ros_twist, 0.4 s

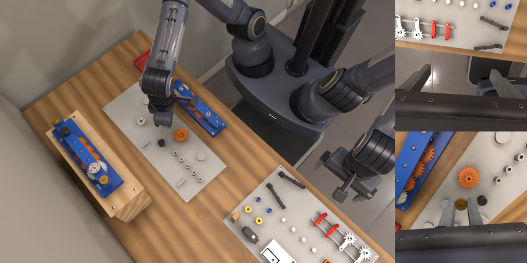R 505 -128 79, 0 1 -100, 76 65 0, 21. L 342 355 170, 0 0 -100, 0 -100 0, 110. Base. Camera 723 279 990, -26 -32 -91, -71 70 -4

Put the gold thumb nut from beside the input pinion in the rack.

right_twist: {linear: {x: 0.057, y: -0.059, z: -0.012}, angular: {x: 0.00, y: 0.01, z: -0.65}}
right_gripper: {position: 0.017}
left_twist: {linear: {x: 0.000, y: 0.000, z: 0.000}, angular: {x: 0.00, y: 0.00, z: 0.00}}
left_gripper: {position: 0.110}
cmd_vel: {linear: {x: 0.000, y: 0.000}, angular: {z: 0.000}}
